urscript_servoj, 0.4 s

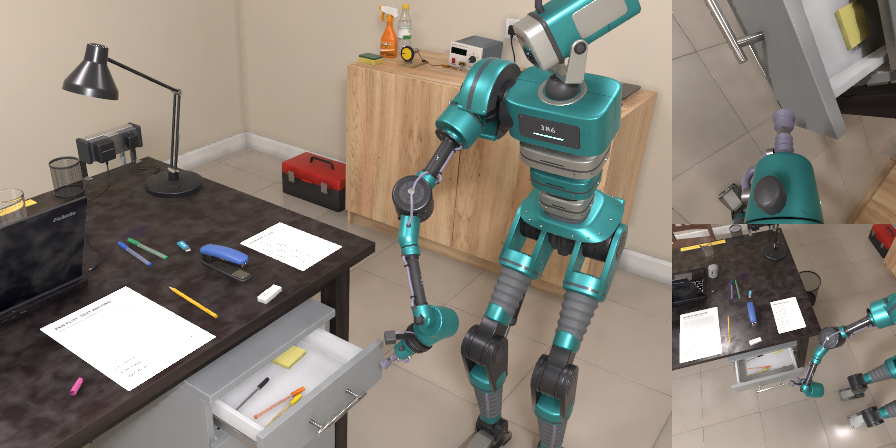R joints 77 12 -106 49 -148 72 78, 442 -183 61, 30 -58 -76, -23 -82 53, 40. Torso joints 402. Camera 1530 545 1108, -69 -56 -46, -63 78 0
servoj([1.3375, 0.2052, -1.8573, 0.8571, -2.5771, 1.2529, 1.3671])
rq_move(0)
set_torso([0.402])

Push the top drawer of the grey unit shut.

servoj([1.3438, 0.2573, -1.8654, 0.8930, -2.5804, 1.2327, 1.3683])
